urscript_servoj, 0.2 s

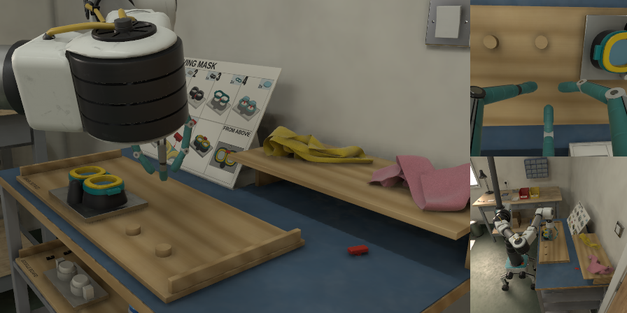R joints 94 56 -73 129 95 -99 11, 509 -196 112, 6 4 -100, 47 88 6, 35, tips 0 -26 199, 20 11 199, -20 12 199. Torso joints 260. Base. Camera 89 -921 380, 60 75 -28, 78 -63 1
servoj([1.6329, 0.9829, -1.2782, 2.2530, 1.6506, -1.7312, 0.1958])
rq_move(204)
set_thumb([0.000, -0.026, 0.199])
set_index([0.020, 0.011, 0.199])
set_middle([-0.020, 0.012, 0.199])
set_torso([0.260])
set_base([0.000, 0.000, 0.0000])

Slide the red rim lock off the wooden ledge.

servoj([1.6281, 1.0519, -1.2920, 2.2120, 1.6133, -1.7058, 0.2593])
rq_move(211)
set_thumb([0.000, -0.022, 0.198])
set_index([0.015, 0.009, 0.198])
set_middle([-0.015, 0.008, 0.198])
set_torso([0.261])
